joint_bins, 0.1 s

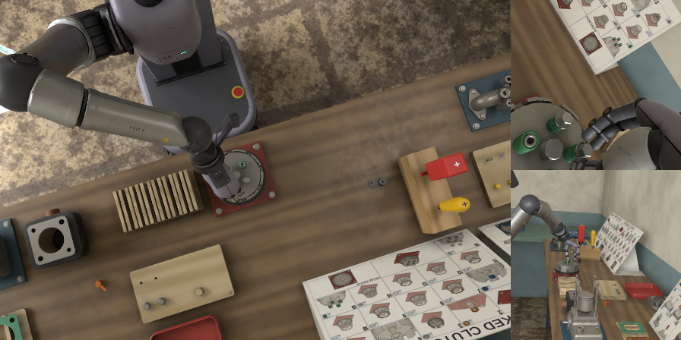R joints 149 18 49 117 -82 -44 77, 453 34 118, -1 -1 -100, 98 21 -1, 18, tips 13 23 105, 20 54 105, 5 55 105, -8 34 55. Torso joints 621. Base. Camera 548 61 1122, -11 3 -99, 31 95 0

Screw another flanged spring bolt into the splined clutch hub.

108 143 143 121 145 126 66 54 128 128 128 128 128 128 128 128 128 128 128 129 128 128 128 128
